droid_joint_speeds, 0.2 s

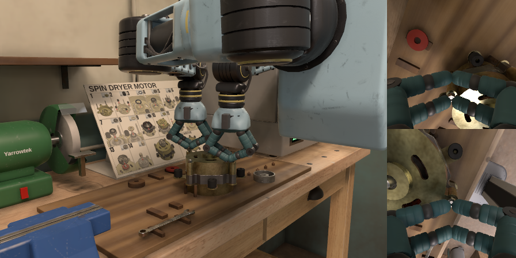R joints 89 31 -100 125 -97 82 74, 325 -53 95, 0 0 -100, -93 -36 0, 0, tips 19 -8 109, 19 8 109, -19 6 107, -19 -5 107. L joints 86 -6 -96 61 -91 83 -82, 485 -89 95, 0 0 -100, -86 -51 0, 0, tips 19 7 108, 19 -7 108, -19 -8 109, -19 8 109. Torso joints 763. Base. Camera -135 573 318, 67 -72 -18, -74 -68 0

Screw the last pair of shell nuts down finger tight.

[0.00, 0.00, 0.01, -0.01, 0.00, 0.01, 0.05, 1.00, 0.000, 0.000, 0.000, 0.000, 0.000, 0.000, 0.000, 0.000, 0.000, 0.000, 0.000, 0.000, 0.00, 0.01, 0.00, 0.02, 0.00, -0.01, -0.10, 1.00, 0.000, 0.000, 0.000, 0.000, 0.000, 0.000, 0.000, 0.000, 0.000, 0.000, 0.000, 0.000, 0.000, 0.000, 0.000, 0.00]
